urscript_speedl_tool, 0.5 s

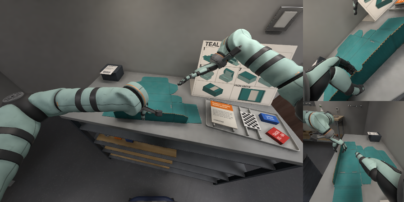R 199 276 338, -11 78 -62, -84 25 48, 23, tips 47 87 62, 22 117 86, 3 129 86. L -33 374 281, 0 100 -6, -9 -6 -99, 36, tips 13 -14 104, 18 -60 105, 3 -66 105. Base. Head 0 31. Camera 1265, 0 72 70, 100 0 0

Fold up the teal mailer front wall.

speedl(in_tool([0.000, 0.000, 0.000, 0.00, 0.00, 0.00]), a=5) # right
rq_move(180) # right
set_thumb([0.000, 0.000, 0.000]) # right
set_index([0.000, 0.000, 0.000]) # right
set_middle([0.000, 0.000, 0.000]) # right
speedl(in_tool([0.000, 0.000, 0.000, 0.00, 0.00, 0.00]), a=5) # left
rq_move(191) # left
set_thumb([0.000, -0.012, 0.000]) # left
set_index([0.000, 0.015, 0.000]) # left
set_middle([0.000, 0.015, 0.000]) # left
set_base([0.000, 0.000, 0.000])
set_head([0.00, 0.00])
